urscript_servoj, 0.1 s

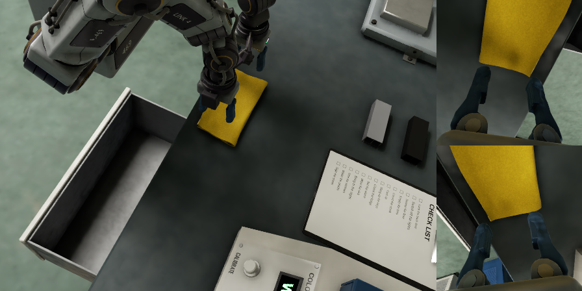R joints 154 2 44 132 26 -21 -59, 286 -79 590, 13 -1 -99, 99 -5 13, 47. L joints 155 1 41 131 23 -21 -66, 295 83 591, 14 0 -99, -99 4 -14, 47. Torso joints 452. Base. Camera 374 -550 1303, -6 48 -87, 91 39 15
servoj([2.6865, 0.0331, 0.7743, 2.3107, 0.4577, -0.3713, -1.0285]) # right
rq_move(87) # right
servoj([2.7080, 0.0147, 0.7087, 2.2930, 0.3943, -0.3712, -1.1466]) # left
rq_move(89) # left
set_torso([0.452])
set_base([0.000, 0.000, 0.0000])

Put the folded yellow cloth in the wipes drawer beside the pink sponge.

servoj([2.7023, 0.0896, 0.7542, 2.2538, 0.4437, -0.5435, -1.0909]) # right
servoj([2.7253, 0.0605, 0.6896, 2.2336, 0.3844, -0.5524, -1.2018]) # left
